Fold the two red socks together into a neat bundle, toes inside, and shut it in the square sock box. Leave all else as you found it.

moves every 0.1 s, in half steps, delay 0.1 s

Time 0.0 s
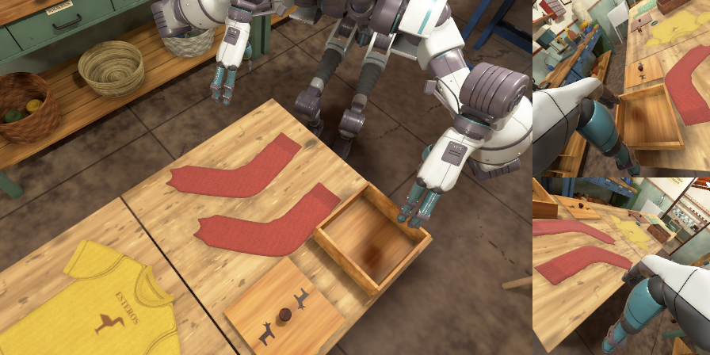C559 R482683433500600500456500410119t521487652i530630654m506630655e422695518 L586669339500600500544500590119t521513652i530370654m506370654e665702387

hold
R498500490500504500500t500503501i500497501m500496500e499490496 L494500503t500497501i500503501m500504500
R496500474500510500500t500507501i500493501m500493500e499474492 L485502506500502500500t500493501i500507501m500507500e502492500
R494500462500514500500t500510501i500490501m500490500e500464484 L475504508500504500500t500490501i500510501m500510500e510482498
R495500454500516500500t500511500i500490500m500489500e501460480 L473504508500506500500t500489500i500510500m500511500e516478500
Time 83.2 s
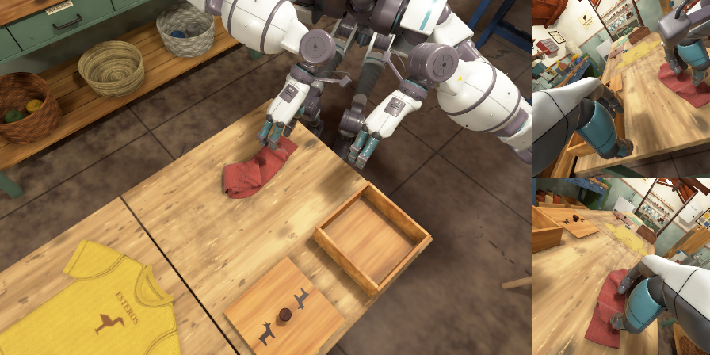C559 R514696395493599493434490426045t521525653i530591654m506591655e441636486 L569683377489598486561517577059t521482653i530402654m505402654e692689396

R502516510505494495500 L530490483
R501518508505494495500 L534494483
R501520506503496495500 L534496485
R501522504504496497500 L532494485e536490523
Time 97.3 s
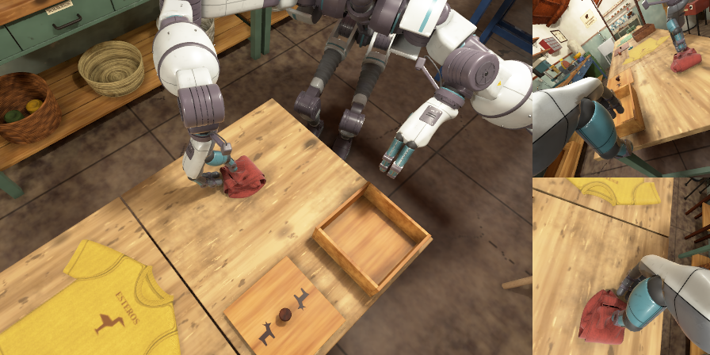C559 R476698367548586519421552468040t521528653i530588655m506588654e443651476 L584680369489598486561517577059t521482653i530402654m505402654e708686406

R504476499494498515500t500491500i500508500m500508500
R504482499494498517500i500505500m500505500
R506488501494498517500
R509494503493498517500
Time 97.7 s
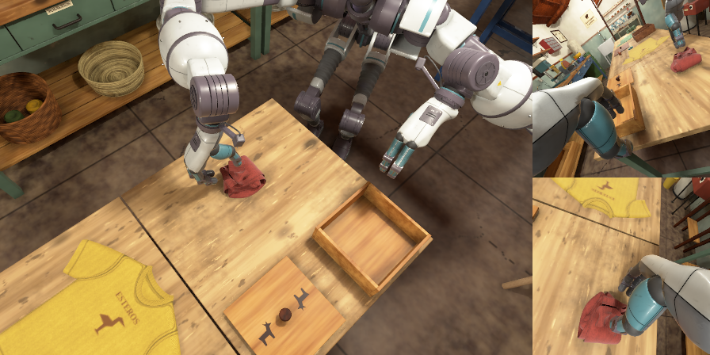C559 R476694367537591516416541465059t521518653i530598655m506598654e444647477 L584680369489598486561517577059t521482653i530402654m505402654e708686406

R509496503491498520500
R509498505491498520500
R511500504493498519500
R511500506493500521500
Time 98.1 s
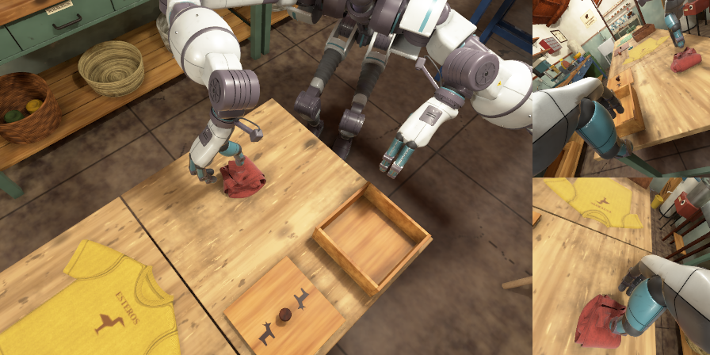C559 R478693367524597510412526461060t521517653i530598655m506598654e444644478 L584680369489598486561517577059t521482653i530402654m505402654e708686406

R513500506491500522500
R515500508491498520500
R515500508491498520500
R515500508491498520500e507478503
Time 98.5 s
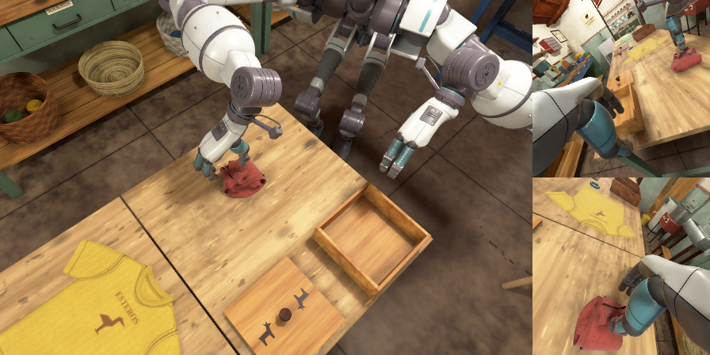C559 R480693368509600504409509460060t521517653i530598655m506598654e444641479 L584680369489598486561517577059t521482653i530402654m505402654e708686406

R515498508493498519500e510478498
R515498508493498519500
R515500506493498517500
R513506504492498515500
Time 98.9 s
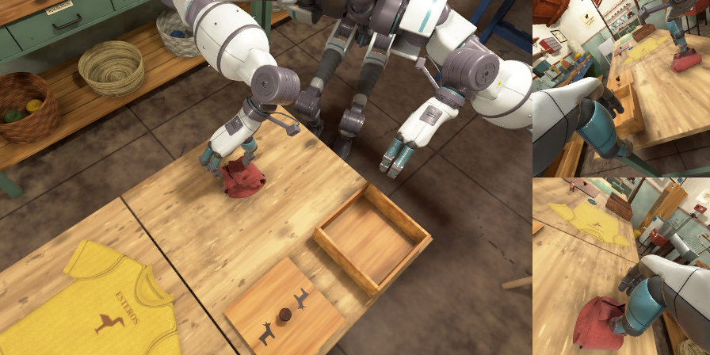C559 R482693370494600498409493458060t521517653i530598655m506598654e446637478 L584680369489598486561517577059t521482653i530402654m506402654e708686406

R513512504494498515500
R513514504494498513500
R511516504494500513500
R509516505496500511500
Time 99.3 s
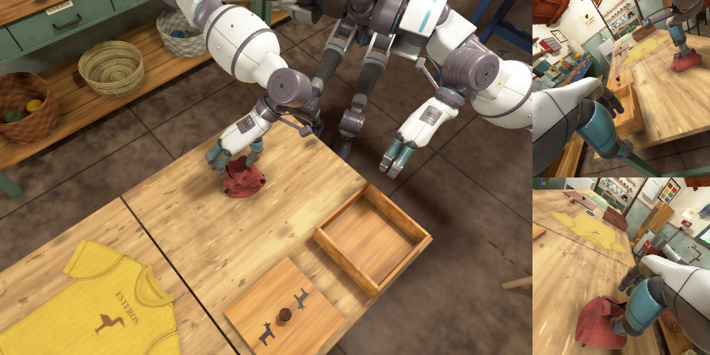C559 R485695370483598492411482458060t521517653i530598655m506598654e447637477 L584680369489598486561517577059t521482653i530402654m505402654e708686406

R509514505495498509500
R504508501
R502504500500500502500
hold
